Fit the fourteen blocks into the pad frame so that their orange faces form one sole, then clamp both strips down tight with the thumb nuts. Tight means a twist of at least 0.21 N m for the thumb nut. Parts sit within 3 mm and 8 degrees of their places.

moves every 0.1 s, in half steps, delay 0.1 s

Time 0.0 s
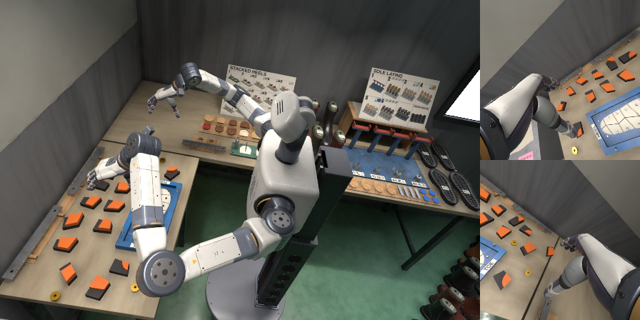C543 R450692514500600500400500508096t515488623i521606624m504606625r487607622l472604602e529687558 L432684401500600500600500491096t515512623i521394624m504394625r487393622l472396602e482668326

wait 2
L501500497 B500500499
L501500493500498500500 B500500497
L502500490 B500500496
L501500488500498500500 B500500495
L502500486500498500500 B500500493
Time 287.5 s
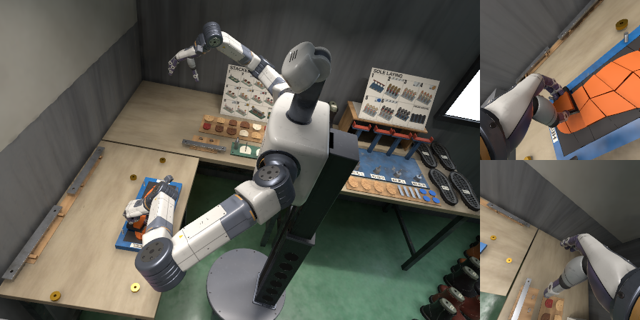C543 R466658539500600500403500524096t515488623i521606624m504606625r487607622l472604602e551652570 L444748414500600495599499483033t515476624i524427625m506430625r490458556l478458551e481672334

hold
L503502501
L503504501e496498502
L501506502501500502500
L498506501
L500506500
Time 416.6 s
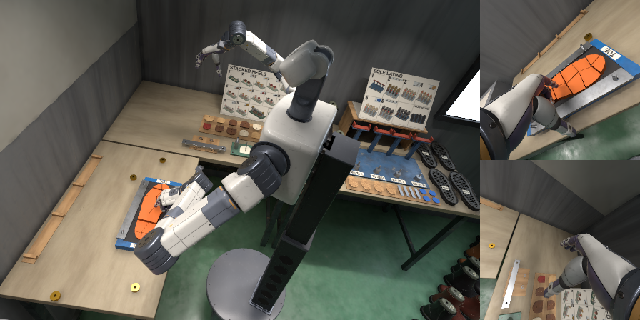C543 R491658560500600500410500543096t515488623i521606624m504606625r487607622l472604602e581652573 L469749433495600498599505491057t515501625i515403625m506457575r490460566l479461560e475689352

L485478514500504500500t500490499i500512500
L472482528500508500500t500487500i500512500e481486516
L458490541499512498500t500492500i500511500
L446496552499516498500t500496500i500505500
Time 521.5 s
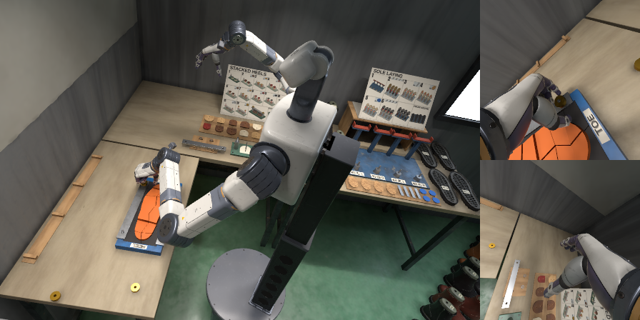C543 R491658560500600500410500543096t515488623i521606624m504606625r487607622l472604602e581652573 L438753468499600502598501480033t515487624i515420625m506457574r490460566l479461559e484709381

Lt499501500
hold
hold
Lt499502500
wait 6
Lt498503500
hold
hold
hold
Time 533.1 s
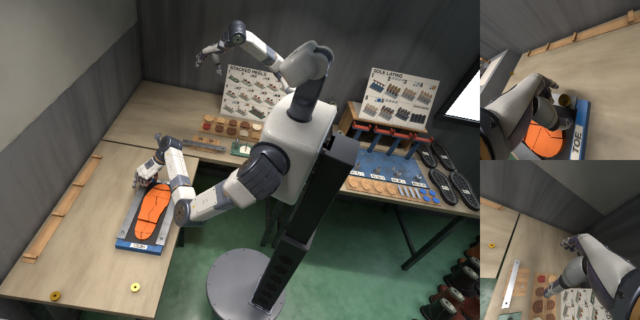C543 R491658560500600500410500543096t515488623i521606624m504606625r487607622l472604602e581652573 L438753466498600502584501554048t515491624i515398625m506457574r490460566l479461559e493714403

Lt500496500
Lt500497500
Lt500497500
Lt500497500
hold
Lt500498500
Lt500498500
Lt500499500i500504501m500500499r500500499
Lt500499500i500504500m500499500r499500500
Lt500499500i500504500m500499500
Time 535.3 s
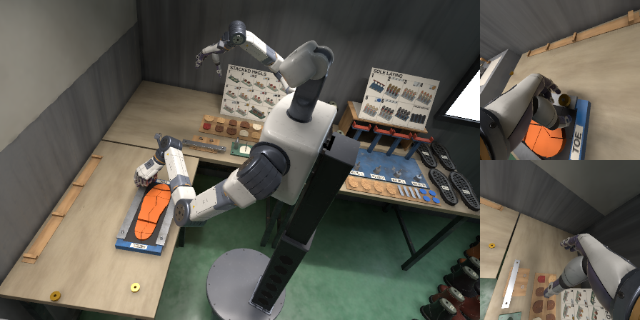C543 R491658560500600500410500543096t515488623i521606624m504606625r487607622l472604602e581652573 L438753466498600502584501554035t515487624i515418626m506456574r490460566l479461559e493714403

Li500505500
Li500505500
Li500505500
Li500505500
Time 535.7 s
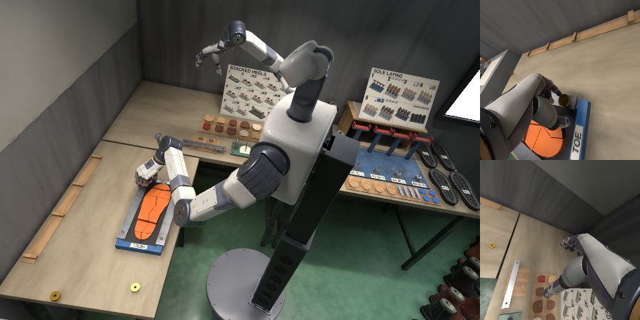C543 R491658560500600500410500543096t515488623i521606624m504606625r487607622l472604602e581652573 L438753466498600502584501554032t515488624i515424626m506456574r490460566l479461559e493714403

Li500505500
Lt500499500i500501500
Lt500494500i500505499r500500499
Lt501489499i501510498m500500497r500500497l500500498
Lt500487498i501513497l501500497
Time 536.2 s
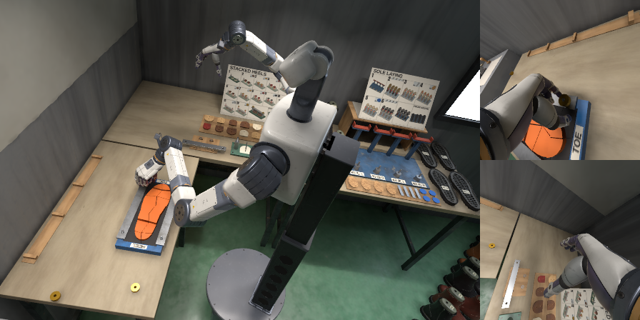C543 R491658560500600500410500543096t515488623i521606624m504606625r487607622l472604602e581652573 L438753466498600501584501554025t515482624i515428625m506456573r490460565l478461559e493714403

Lt500491499m500500497r500500497
Lt500492499i501514497m500500497r500500497l501499498
L504500503i502514497m500500497l500500498
L504500503t501495499i502514497m500500497r499500497l500500498
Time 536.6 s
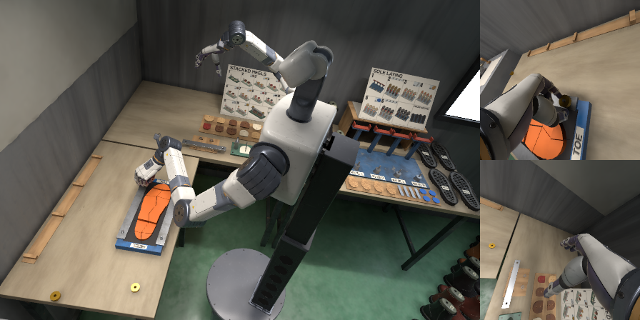C543 R491658560500600500410500543096t515488623i521606624m504606625r487607622l472604602e581652573 L437753466498600501584501554012t516471623i515432625m506456569r491460561l479460555e493714403

L504500503i502514497m500500497l500500498
L504500503m500500497r500499497l500499498
Lt500498500m500500497l500499498
L504500503r500499498l500499498
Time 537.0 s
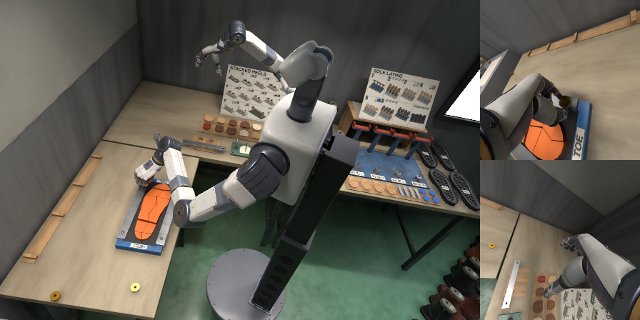C543 R491658560500600500410500543096t515488623i521606624m504606625r487607622l472604602e581652573 L437753465498600501584501554010t516470623i515434625m506456565r490459558l479459553e493714403

Lm500499498
L501500502r499499499l500499499
hold
Lr500499499
Lr500499499
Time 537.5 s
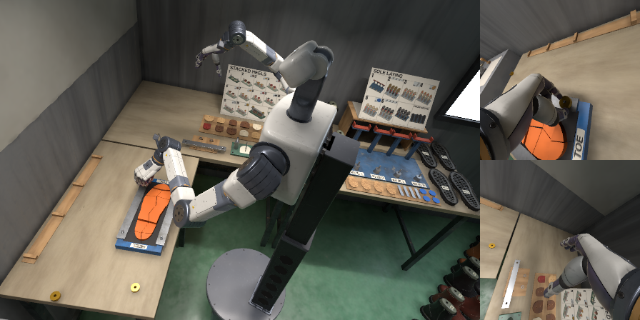C543 R491658560500600500410500543096t515488623i521606624m504606625r487607622l472604602e581652573 L437753465498600502584501554011t516471623i516435625m506455563r490457556l478458551e492714402

L503500501
hold
L501500502t500494499i501514497
hold
Li502514497
L502500499
hold
Lt501493498
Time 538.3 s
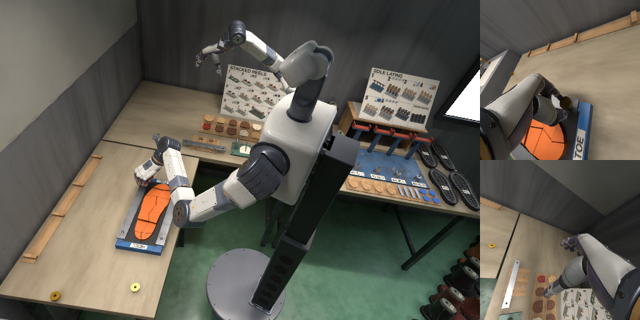C543 R491658560500600500410500543096t515488623i521606624m504606625r487607622l472604602e581652573 L436753465498600502584501554011t516472623i515437625m506455563r490457556l478458551e492714402

hold
hold
L500500500
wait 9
L500500500
hold
hold
hold
hold
hold
hold
hold
L499500503500516500500
L497500504502544499500
L498500505502564499500
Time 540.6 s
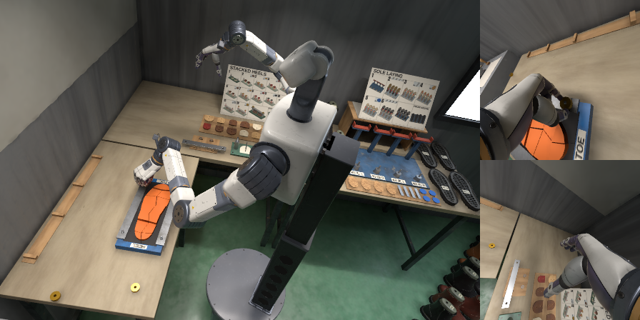C543 R491658560500600500410500543096t515488623i521606624m504606625r487607622l472604602e581652573 L436753465498600501588501547011t516473623i515437625m506455563r490457556l478458551e492714398

L497500508502574499500
L497500513502576499500
L499500516503576501500t497491498
L502498521503566501500t500494498
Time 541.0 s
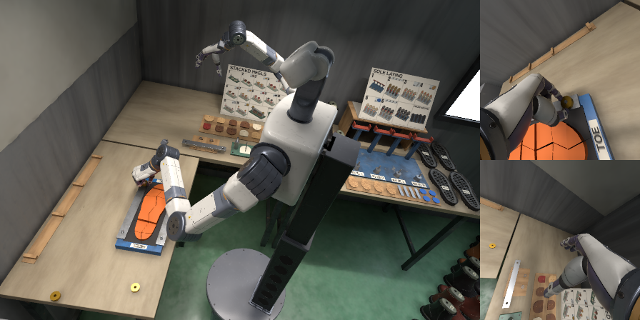C543 R491658559500600501410500543096t515488623i521606624m504606625r487607622l472604602e581652573 L435753464500600501600500499008t516470623i515438625m506455563r490457556l478458551e488712384

L504498521503546501500t500494499
L502496517504532498500t502493499i502512496
L503496514504526498500
L503496514504526498500t502491498
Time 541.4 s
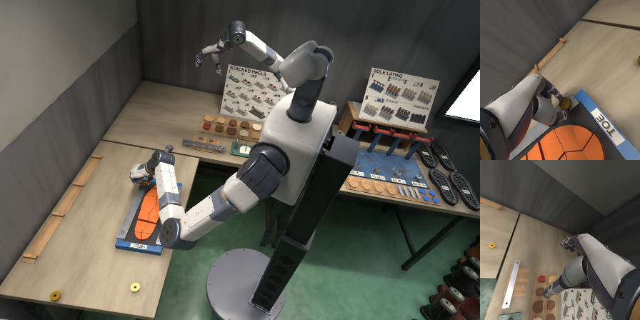C543 R491658560500600500410500543096t515488623i521606624m504606625r487607622l472604602e581652573 L434753466500600502596501471011t514473624i515437626m506455563r490457556l478458551e486710379

L501496515503526501500
L501496515503526501500
L501496515503524501500
L502498517504524498500
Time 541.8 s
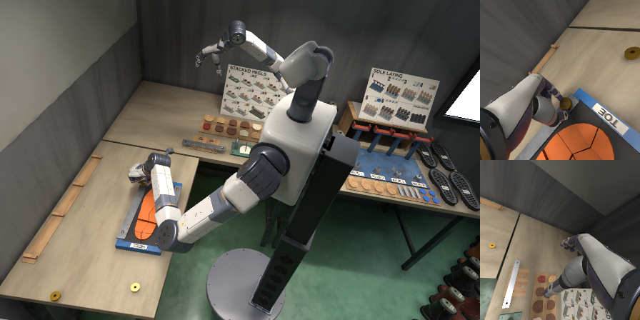C543 R491658560500600501410500543096t515488623i521606624m504606625r487607622l472604602e581652573 L434753466500600502590501455013t516474624i515438625m506455563r490457556l478458551e484708376

L501500502500498500500
Li502510497
Lt502487497
hold
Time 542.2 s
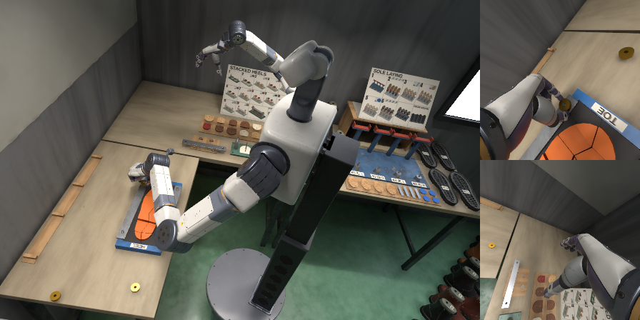C543 R491659560500600500410500543096t515488623i521606624m504606625r487607622l472604602e581652573 L434753467500600502588501453014t514475624i516438625m506455563r490457556l478458551e484708375

hold
L500500500t503489498i501509498
Lt501496499i500504499
Lt500501500i500499500
Lt500503500i500498500
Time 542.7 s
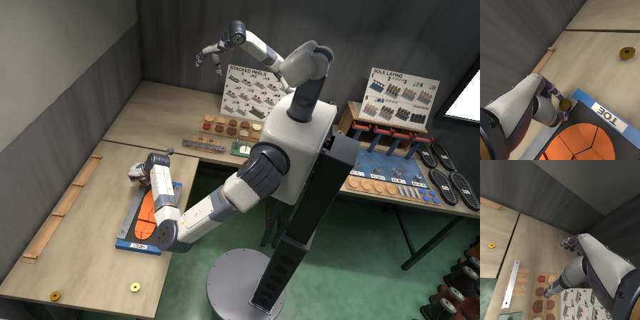C543 R491658560500600500410500543096t515488623i521606624m504606625r487607622l472604602e581652573 L434753467500600502588501453015t514476624i516436625m506455563r490457556l478458551e484708375

Lt500505500i500496500
Lt500514500i500483500m500501504r500500503l501502502
Lt500523500i499473500m500502507r500501504l500501503
L500500500t501528500i500467499m500502507r500502507l500502505
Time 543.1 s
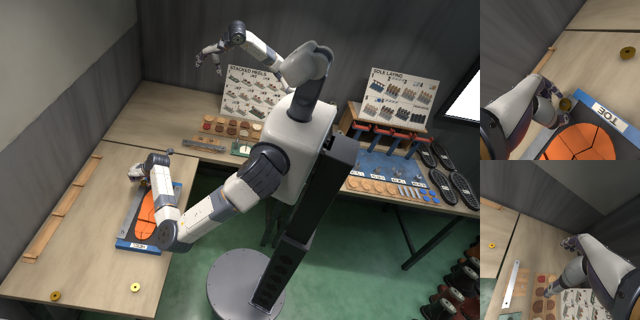C543 R491658560500600500410500543096t515488623i521606624m504606625r487607622l472604602e581652573 L434753467500600502588501453038t514491624i516419626m506457567r490458559l478459553e484708375

Lt501522499i500476498m500500506l500501504
Lm500499504r500499503
Lm500499503r500500502l501500502
Lr500500502
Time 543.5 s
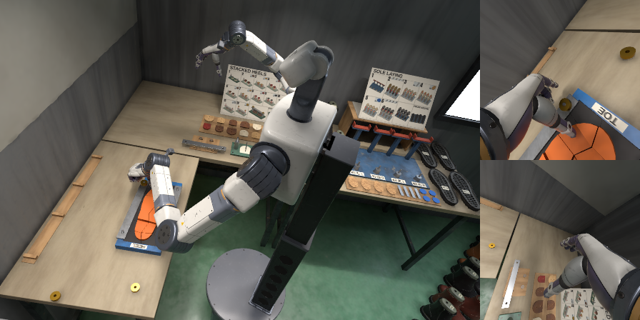C543 R491658560500600500410500543096t515488623i521606624m504606625r487607622l472604602e581652573 L434753467500600502588501453071t515512623i516395624m506457573r490459564l478460557e484708375

Ll500500502
Lr500501501
Lr500501501
hold
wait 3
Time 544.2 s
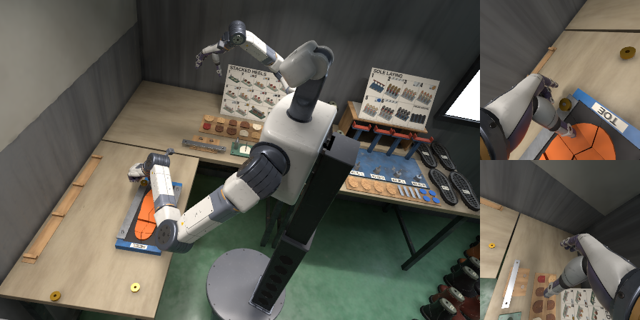C543 R491658560500600500410500543096t515488623i521606624m504606625r487607622l472604602e581652573 L434753467500600502588501453071t515512623i516395624m506456574r490460566l478460559e484708375

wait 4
L500500500500490500500
L503500501500468500500
L506500504500446500500
L505500506500436500500
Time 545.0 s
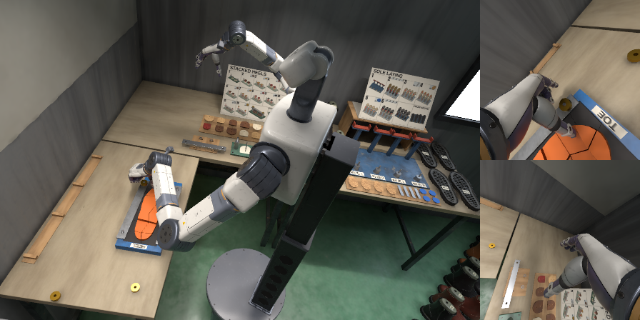C543 R491658560500600500410500543096t515488623i521606624m504606625r487607622l472604602e581652573 L434753467500600502596500472071t515512623i516395624m506456574r490460566l478460559e486711380

L503500505498434501500
L503500505497434499500
L503500505497434499500
L502500504500434500500
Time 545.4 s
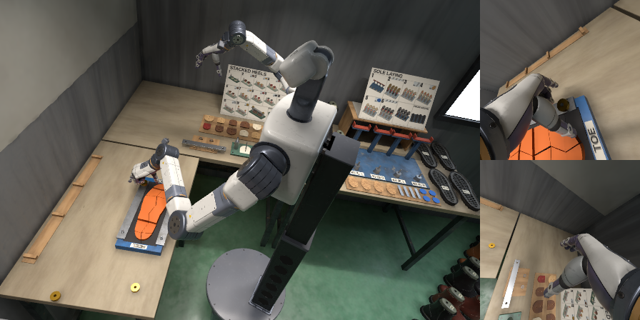C543 R491658560500600500410500543096t515488623i521606624m504606625r487607622l472604602e581652573 L435753467500600502598500517072t515512623i516395624m506456574r490460566l478460559e491714394

L501500502498434501500
L503500501498444501500
L503498501498468501500
hold
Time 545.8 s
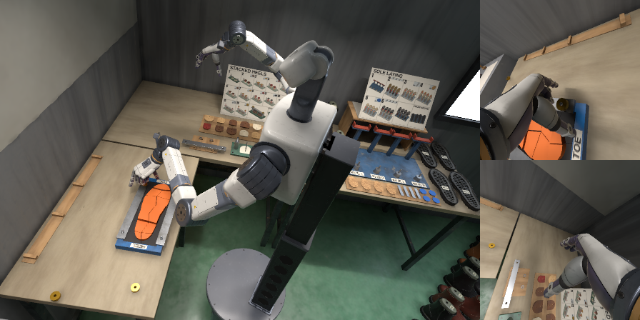C543 R491659560500600500410500543096t515488623i521606624m504606625r487607622l472604602e581652573 L436753468499600501585500552072t515512623i516395624m506456574r490460566l478460559e494714406

L500500500
hold
hold
hold
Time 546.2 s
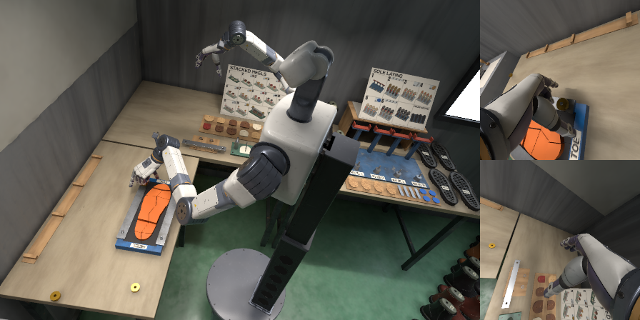C543 R491658560500600500410500543096t515488623i521606624m504606625r487607622l472604602e581652573 L436753467499600501585501553072t515512623i516395624m506456574r490460566l478460559e494714406

hold
hold
Lt500494502i500503501
Lt500489501i500504501
Lt500491501i500504501
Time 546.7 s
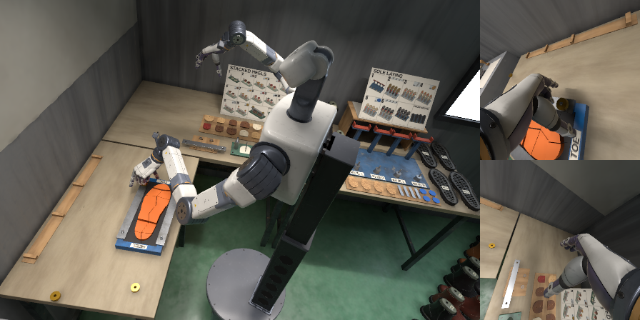C543 R491658560500600500410500543096t515488623i521606624m504606625r487607622l472604602e581652573 L436753468499600501585501553068t515509624i516397625m506456574r490460566l478460559e494714406

Lt500495500i500506500
L502500499t499495500i499506500
Lt499495500i499505500
Lt500495500i500506500
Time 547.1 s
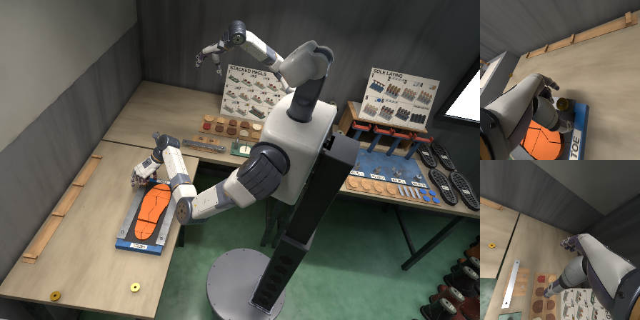C543 R491658560500600500410500543096t515488623i521606624m504606625r487607622l472604602e581652573 L436753467499600501585501553053t515498624i515405625m506456574r490460566l478460559e494714406

Lt500495500i500506500
Lt500495500i500505500
Lt500495500i500506500
Lt500496500i500506500
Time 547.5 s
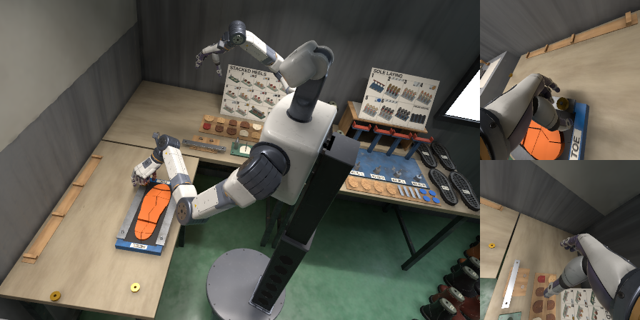C543 R491658560500600500410500543096t515488623i521606624m504606625r487607622l472604602e581652573 L436753467499600501585501553043t515493624i515413625m506456574r490460566l478460559e494714406

Lt500496500i500506500
Lt500496500i500506500
Lt500496500i500505500
Lt500497500i500505500
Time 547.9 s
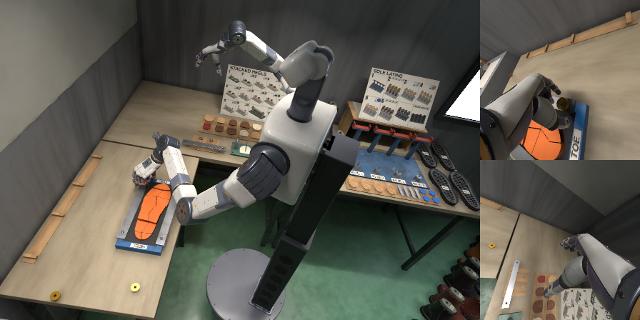C543 R491658560500600500410500543096t515488623i521606624m504606625r487607622l472604602e581652573 L436753467499600501585501553034t515488624i515420625m506456574r490460566l478460559e494714406

Lt500497500i500505500
Lt500496500i500505500
Lt500496500i500505500
Lt500496500i500505500
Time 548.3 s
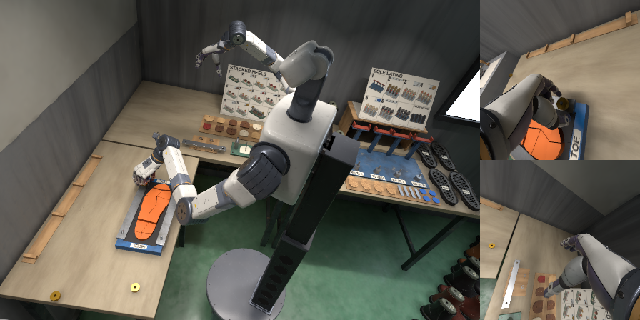C543 R491658560500600500410500543096t515488623i521606624m504606625r487607622l472604602e581652573 L436753467499600501585501553027t515484624i515426625m506456574r490460566l478460559e494714406

Lt500496500i500504500
Lt500496500i500505500
Lt500496500i500505500
Lt500496500i499500500
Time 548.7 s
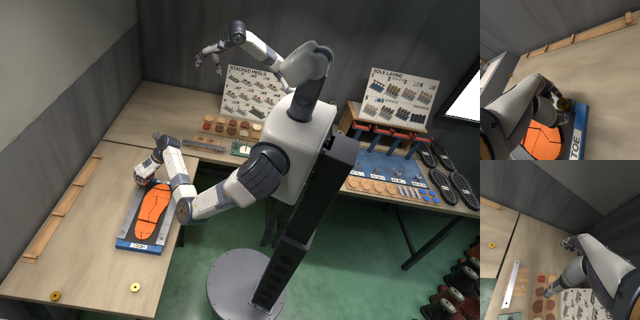C543 R491658560500600500410500543096t515488623i521606624m504606625r487607622l472604602e581652573 L436753467499600501585501553020t515479624i515430626m506457574r490460566l478460559e494714406

L500500500t500495500i500499500
Lt500495500
Lt500495500
Lt500495500
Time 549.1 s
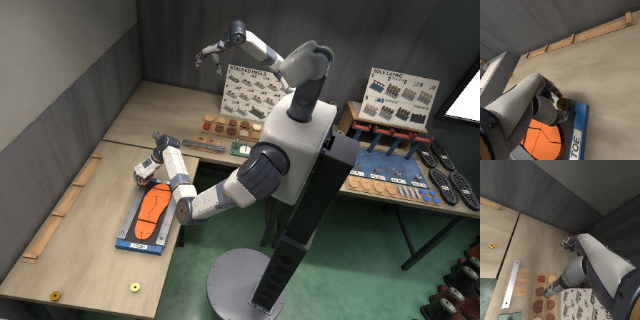C543 R491658560500600500410500543096t515488623i521606624m504606625r487607622l472604602e581652573 L436753467499600501585501553016t515474624i515429626m506456574r490460566l478460559e494714406

Lt500496500
Lt500498499i500505499
Lt501494498i501509498m500500498r500499498l501500498
Lt500495499i500507499m500500497r500500497
Lt500495499m500500497r500500497l501500497
Lt500494499i500506499m500500497r500500497
Lm500500497r500500497l500500498
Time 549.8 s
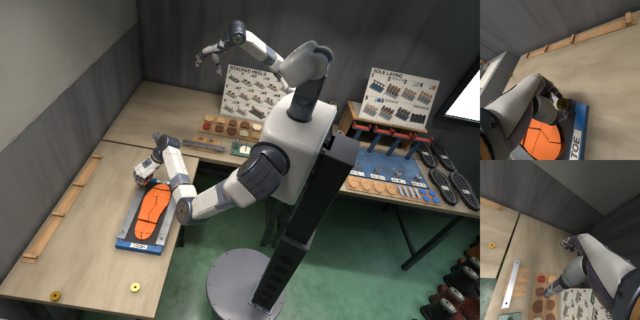C543 R491658560500600500410500543096t515488623i521606624m504606625r487607622l472604602e581652573 L436753467499600501585501553013t515472624i515431626m506456571r490460563l479460556e494714406

Li501507498m500500497r500500497l500500498
Lm500500497l500500498
Lt501493498m500500497r500499498l500499498
Lr500499498
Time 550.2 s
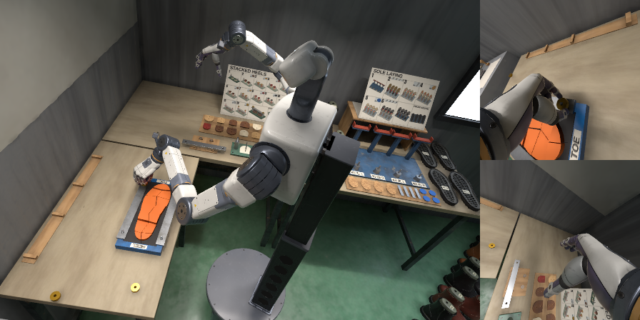C543 R491658560500600500410500543096t515488623i521606624m504606625r487607622l472604602e581652573 L436753467499600501585501553013t515472624i515432625m507456567r490460560l479460554e494714406

Li501508499m500499498l500499499
Lr500499498l500499499
Lt501492498i501508498m500499498l500499499
Ll500499499
Li501509498r499499499
Ll500500499
Lr500499499
Lt500491498
hold
Li501510498
Lt501490498
hold
Lt501490497
Li502511497
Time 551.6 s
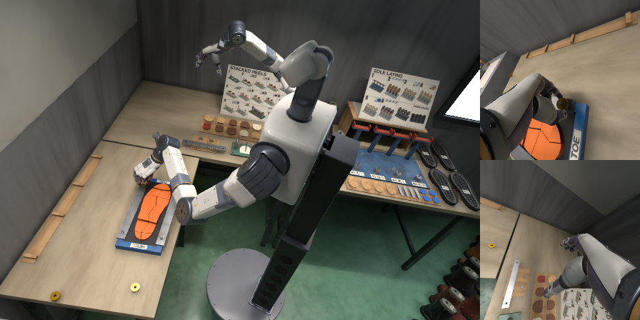C543 R491658560500600500410500543096t515488623i521606624m504606625r487607622l472604602e581652573 L436753467499600501585501553013t515471624i516432625m507455563r490457556l478458551e494714406

Lt501489497
hold
hold
hold
Li501511497
hold
Li501512497
Lt501488497
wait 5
L500500500500504500500
L500500500500512500500
L500500500500518500500
L500500500500522500500
L500500500502524499500
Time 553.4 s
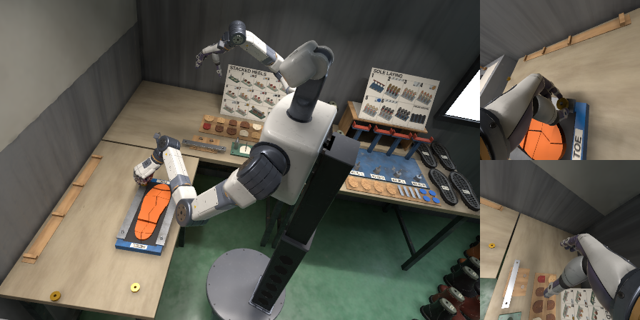C543 R491658560500600500410500543096t515488623i521606624m504606625r487607622l472604602e581652573 L436753467499600501589501545012t516471624i515432625m507455563r490457556l478458551e494714403

L500500500502524499500
L500500500500522500500
L500500500500522500500t498488497
L500500500500522500500
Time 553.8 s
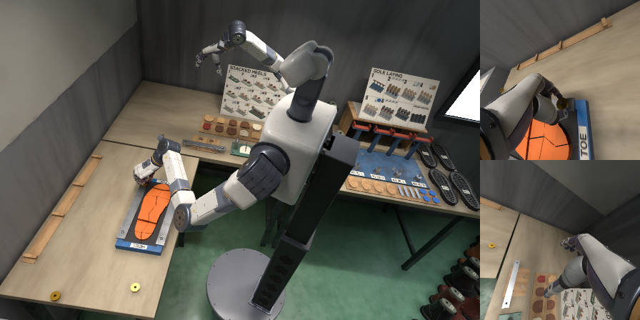C543 R491658560500600500410500543096t515488623i521606624m504606625r487607622l472604602e581652573 L436753467499600501595500530012t517471624i515432625m507455563r490457556l478458551e493715398

L500500500500524500500
L500500500500524500500
L500500500500524500500t496490497i502512497
L500500500502522499500
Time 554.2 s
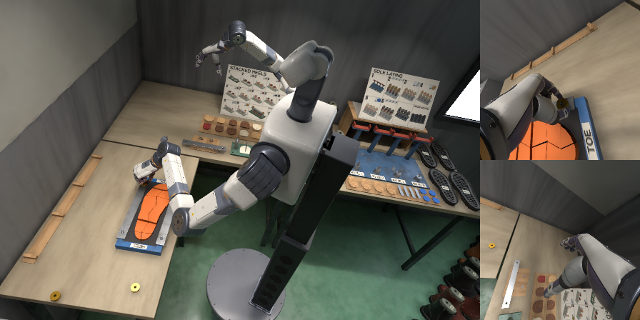C543 R491658560500600500410500543096t515488623i521606624m504606625r487607622l472604602e581652573 L436753468500600501599500514011t518470624i515432625m507455563r490457556l478458551e492715393

L500500500502522499500
L500500500500524500500
L500500500501522502500
L500500500501516502500t494490497i503513497
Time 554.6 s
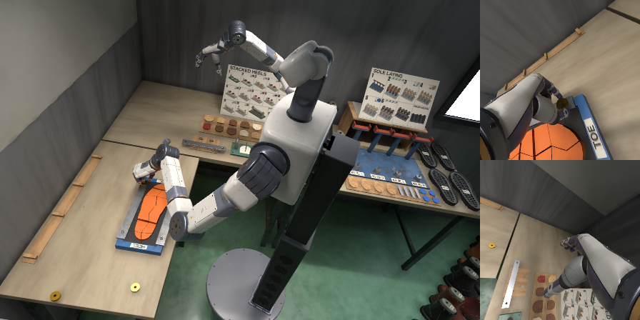C543 R491658560500600500410500543096t515488623i521606624m504606625r487607622l472604602e581652573 L436753468500600501600500498011t519470624i515432625m507455563r490457556l478458551e491714388

L500500500500510500500
L501500497499508498500
L498500496500508500500
L499500498500508500500
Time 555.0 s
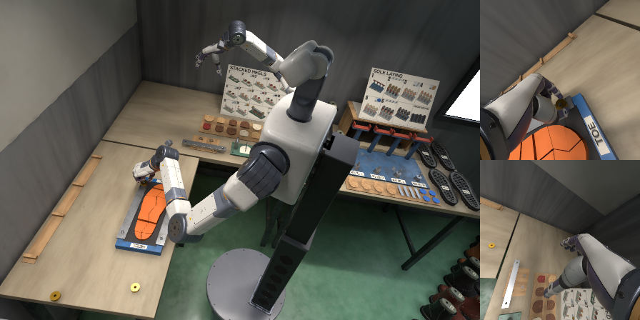C543 R491659561500600500410500543096t515488623i521606624m504606625r487607622l472604602e581652573 L436753468500600502599500490010t517469624i516434625m507455563r490457556l478458551e491714387

L499500498500506500500
L498500496500506500500
L498500496500508500500
L500500500500498500500
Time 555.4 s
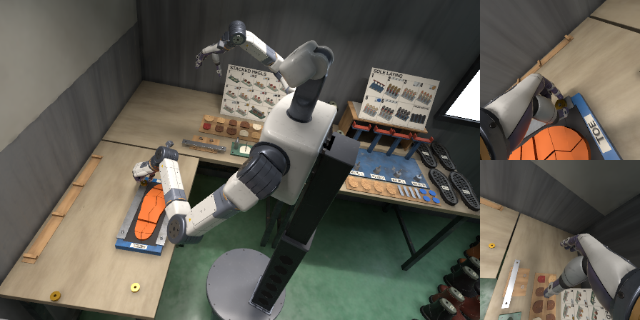C543 R491659560500600500410500543096t515488623i521606624m504606625r487607622l472604602e581652573 L436753469500600502599501485009t517469624i517435625m507455563r490457556l478458551e490714386

hold
hold
Lt497489497i501511497
hold
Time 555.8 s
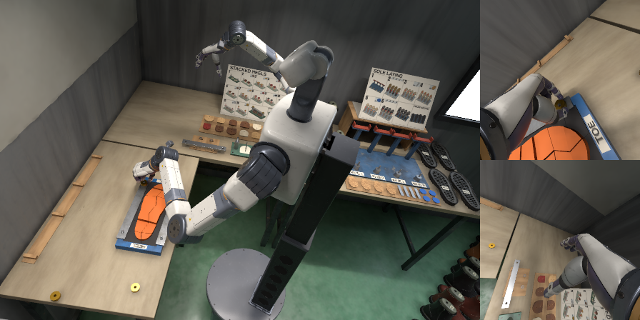C543 R491659560500600500410500543096t515488623i521606624m504606625r487607622l472604602e581652573 L436753469500600502599501486009t515469624i516435625m507455563r490457556l478458551e491714387

L500500500t498493498i500506498
Lt500499500i500501500
Lt500502500i500498500
L499500498t500504500i501497500
Lt500510500i501492500m500500502r500501501l500501501
Lt500523500i500479500m500501505r500503503
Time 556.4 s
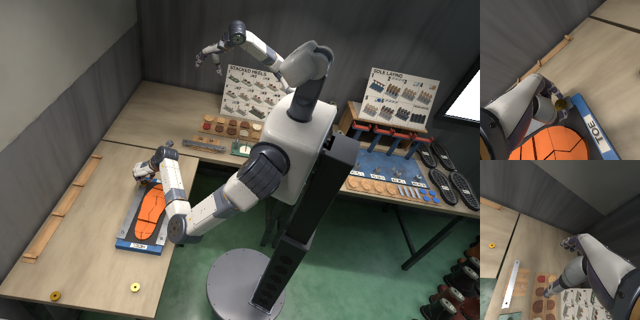C543 R491658560500600500410500543096t515488623i521606624m504606625r487607622l472604602e581652573 L436753469500600502599501486016t515474624i517430625m507455564r490458556l478458551e491714387

Lt500531500i499470500m500500506r500502506l501502505
Lt500528500i499472499m500500506l501501503
Lt499520498i499483498m500500505r500500503l501501505
Lt499513498m500501504r500500502l500501504
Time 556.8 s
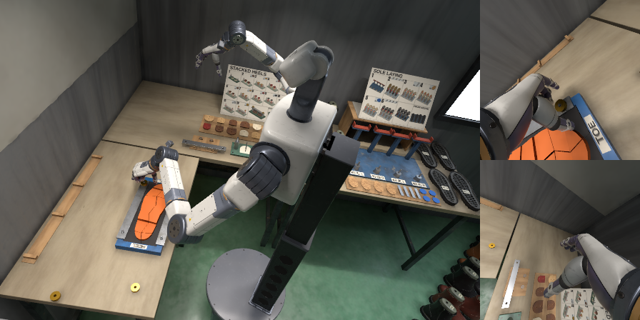C543 R491659560500600500410500543096t515488623i521606624m504606625r487607622l472604602e581652573 L436753469500600502599501486062t518503625i516396624m507456571r490460562l479460556e490714387

Lt497512497r500500502l500500504
Lt496513496m500500502r500500502l500500502
Lt495513495r500500502
Lt495514495r500500502
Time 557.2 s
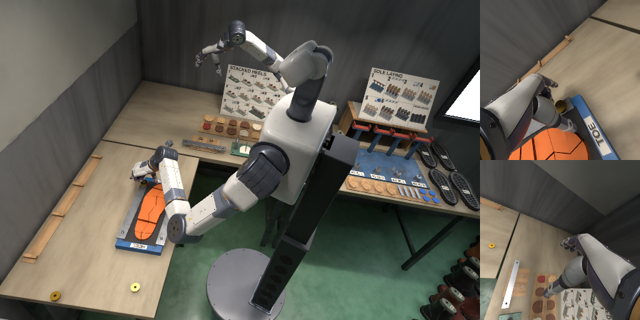C543 R491659560500600500410500543096t515488623i521606624m504606625r487607622l472604602e581652573 L435753469499600502599501487065t518506625i515395624m507456574r490460564l478461559e490714387

Lt494515494
Lt497505498
Lt501496502
Lt502494503
